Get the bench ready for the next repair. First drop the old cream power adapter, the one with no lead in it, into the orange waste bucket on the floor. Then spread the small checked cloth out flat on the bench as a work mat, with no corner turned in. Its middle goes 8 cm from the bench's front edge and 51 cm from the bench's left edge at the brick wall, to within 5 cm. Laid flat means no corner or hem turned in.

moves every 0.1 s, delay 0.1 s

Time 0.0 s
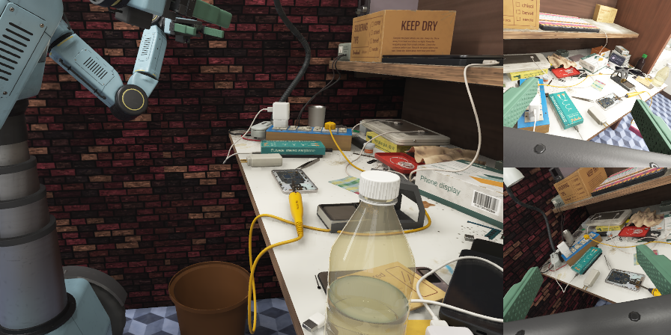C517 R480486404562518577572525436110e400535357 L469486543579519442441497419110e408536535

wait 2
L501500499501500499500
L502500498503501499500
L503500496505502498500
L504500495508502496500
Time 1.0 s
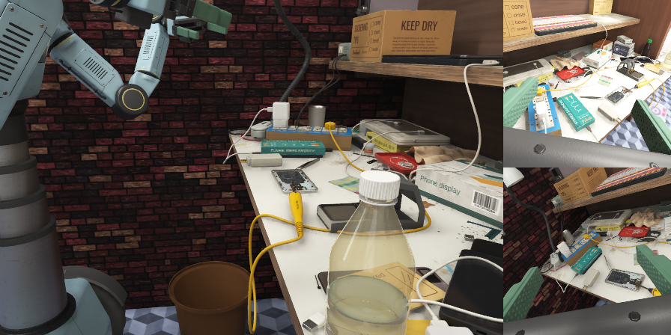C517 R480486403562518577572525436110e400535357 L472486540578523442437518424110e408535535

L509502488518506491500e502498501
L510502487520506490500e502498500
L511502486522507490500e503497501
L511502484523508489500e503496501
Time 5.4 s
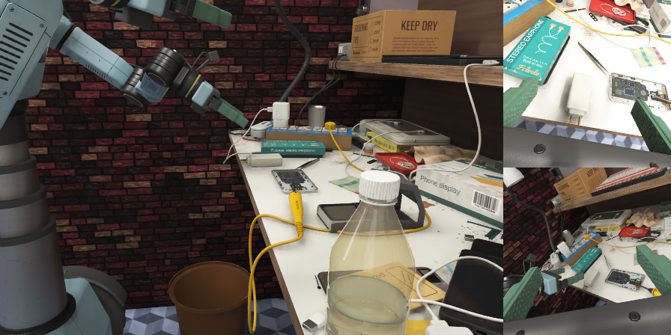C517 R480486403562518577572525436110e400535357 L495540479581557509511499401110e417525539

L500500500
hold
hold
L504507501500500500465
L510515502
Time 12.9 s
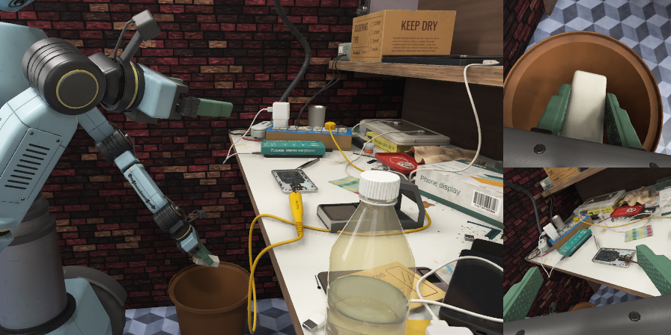C517 R480519404562518577572525436110e399567357 L465670537558580516526500403039e386574554

R500521500e500521500 L500520500e500521501
R500521500e500521500 L500521500e499521501
R500519500e502520499 L500519500e499520502
R500514500e504517498 L500515500e499519506
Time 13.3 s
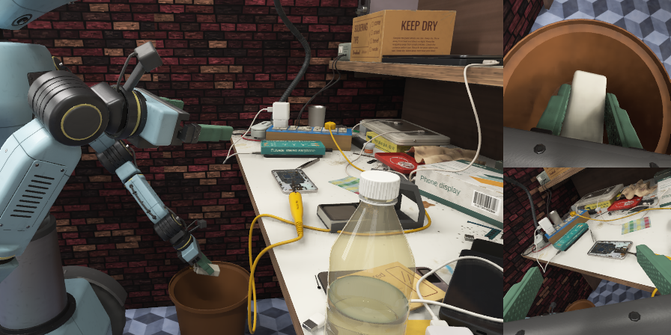C517 R480528404562518577572525436110e399576357 L465679537558580516526500403039e386583554

R500508500e503510498 L500508500e499511505
Re501503499 Le499504502
hold
hold
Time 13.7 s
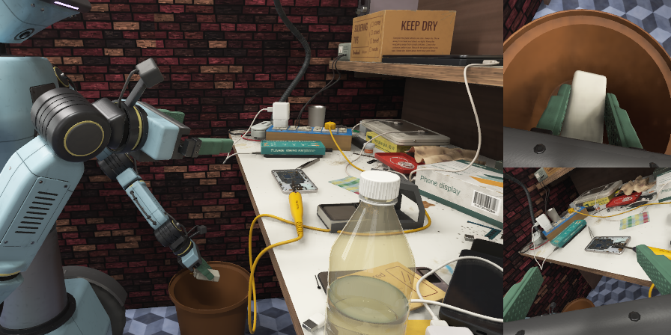C517 R480531404562518577572525436110e400580356 L465683537558580516526500403039e386588556

hold
L503514499
L507526498
L507525497
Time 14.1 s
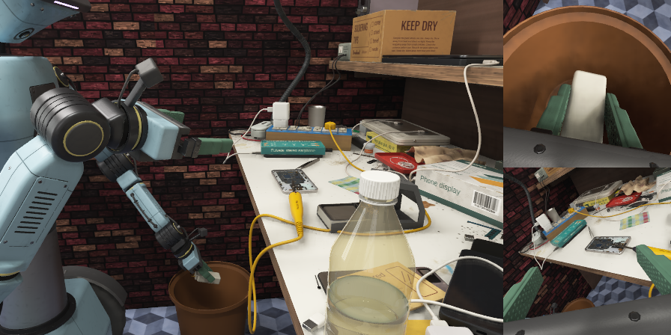C517 R480532404562518576572525436110e400580357 L466689537558580516526500403039e388590549

L505518498500500500540
L502509500500500500540
L500503500500500500538
hold
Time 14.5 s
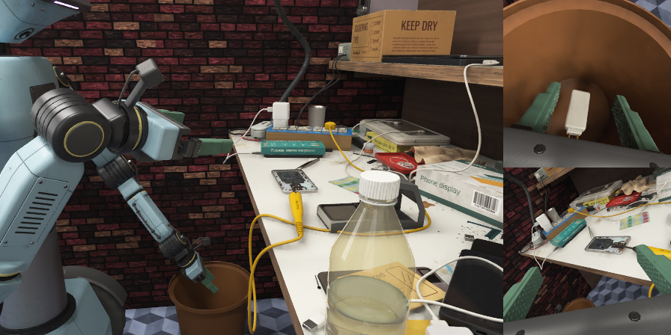C517 R480532404562518577572525436110e400580357 L468693536558580516526500403069e391591542

hold
hold
hold
hold
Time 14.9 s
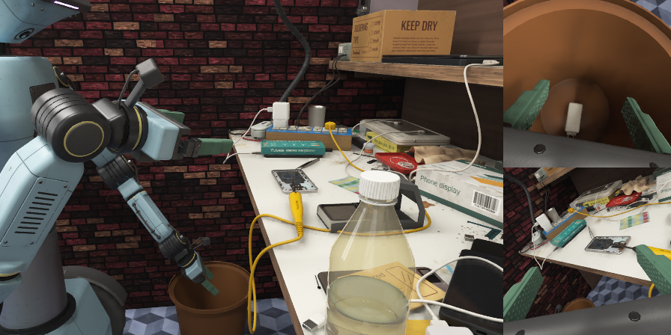C517 R480532404562518577572525436110e400580357 L468693536558580516526500403085e391591542

R509501504498501501500 L500495500
R519502510496502501495 L499488499
R531504516494504502500 L497481499
R539505519493505503492e530485507 L496476498
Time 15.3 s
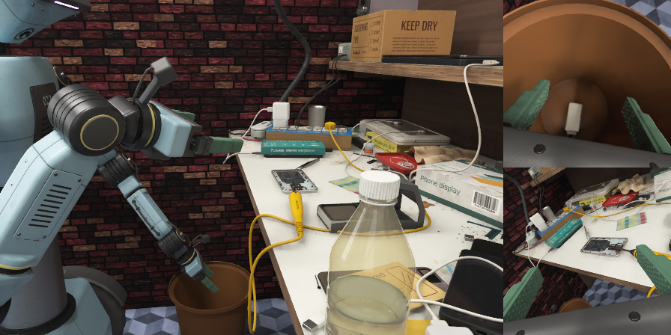C517 R485532407563522575571523433110e403578356 L467690536558580516526500403085e390591545

R542506521492505503500e534484512 L497474496
R543507522491505503489e534484516 L497474495
R543508521491505503500 L498474494500501499500
R543509521492505503497 L499474492
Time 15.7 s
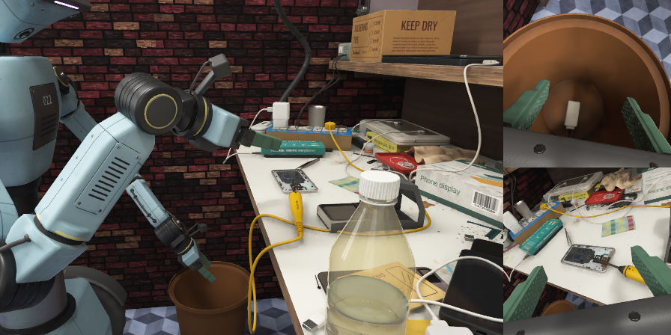C517 R506536417567535566564517425099e420570363 L466677534559579515526500403085e386587559

R542510521492505503500 L500475490500501499500
R543511522492506503496 L501475488500501498500
R542511521492506503500 L501477487501501498500
R541513521491505503497 L502478487501501498500
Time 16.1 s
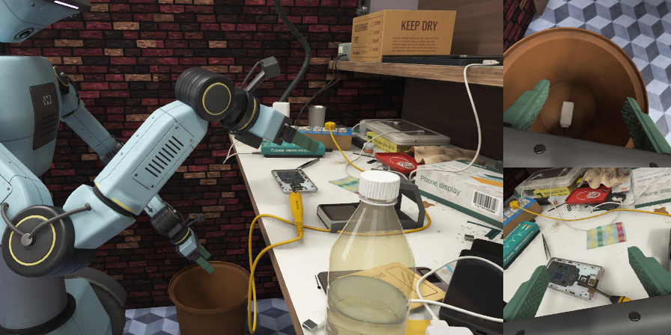C517 R522540425569545557559512420092e430564370 L466667529560578515524500403085e385585562

R541514521491505503500e524481533 L502481488
R540514520492505502500e521482534 L501485490500501499500
R534512517494504502500 L501489493500501499500
R526510513495503502497 L501493496
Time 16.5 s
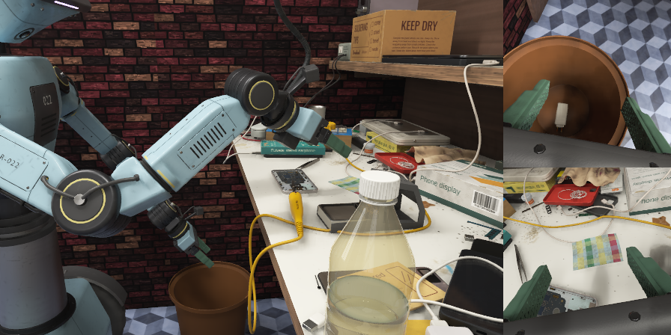C517 R539546434570554546553504415089e440556383 L466660524562577514523500403085e385584564

R518507510496503501500
R512505507497502500500 L500499499
R506502503
R502501501 L500500500
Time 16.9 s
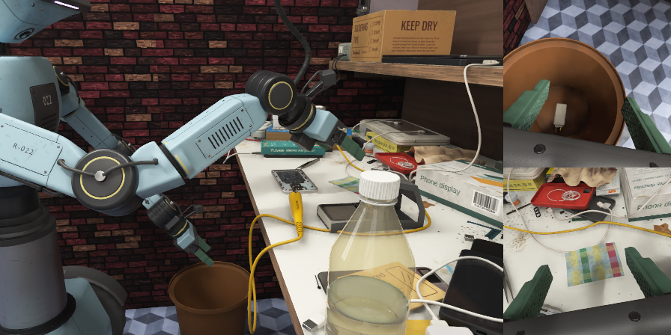C517 R546549438571557541550500413086e444550391 L466658524562577514523500403085e385583564

hold
hold
R505506503500500501493
R512513506500500501480
R518521509500499500500
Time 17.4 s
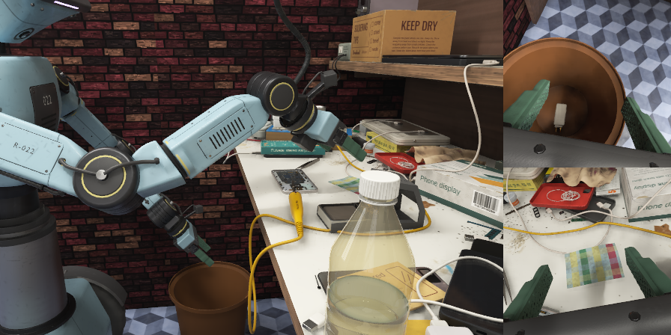C517 R547550438571557541550500413085e445549392 L466658524562577514523500403085e385583564

R520527510500499500491
R516527508
R510523506
R505517502
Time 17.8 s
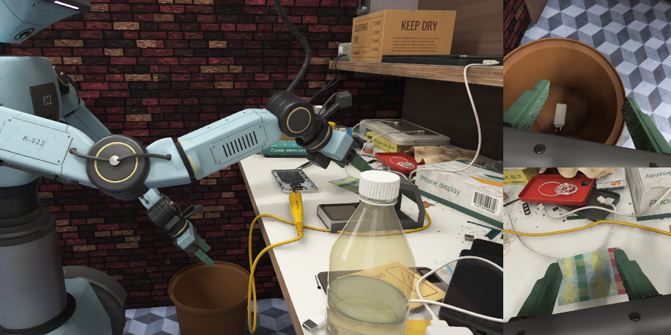C517 R555560442570558542551500414062e447546399 L466658524562577514523500403085e385583564

R502512501
R500506500
hold
R500500500
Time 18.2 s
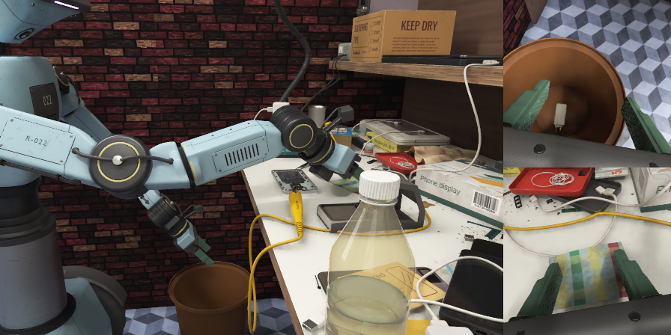C517 R556565442570558542551500414062e446546401 L466658524562577514523500403085e385583564

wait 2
R500502500
R500505500
R500507500
R500506500
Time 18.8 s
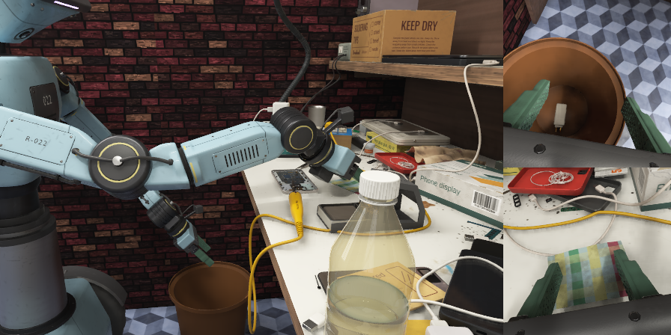C517 R556566443570557542551500414062e446547401 L466658524562577514523500403085e385583564

R500500500
hold
hold
hold
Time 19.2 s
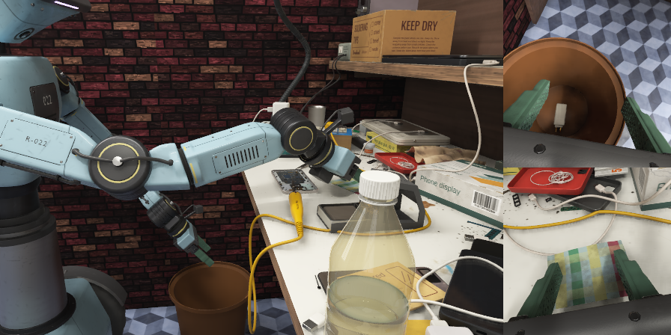C517 R556566443570558542551500414062e446547401 L466658524562577514523500403085e385583564

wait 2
R500502500
R500504500
hold
R500504500500500500500
hold
